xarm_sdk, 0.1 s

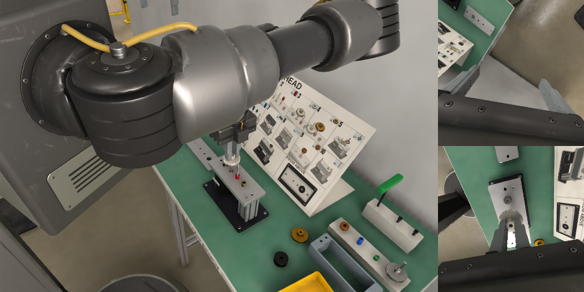R 401 -186 996, 1 0 -100, 91 -41 1, 14. L 582 188 1257, 0 0 -100, 0 100 0, 110. Base. Camera -92 -473 1554, 61 41 -68, 55 -83 0
right.set_servo_cartesian([400.6, -186.5, 996.5, 179.7, -0.3, 65.8])
right.set_gripper_position(105)
left.set_servo_cartesian([581.8, 188.1, 1256.7, -180.0, 0.0, -180.0])
left.set_gripper_position(850)
base.move(0.0, 0.0, 0.0)

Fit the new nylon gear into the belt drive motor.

right.set_servo_cartesian([400.8, -186.5, 993.3, 179.8, -0.3, 65.8])
right.set_gripper_position(0)
left.set_servo_cartesian([582.4, 188.4, 1256.4, -180.0, 0.0, -180.0])
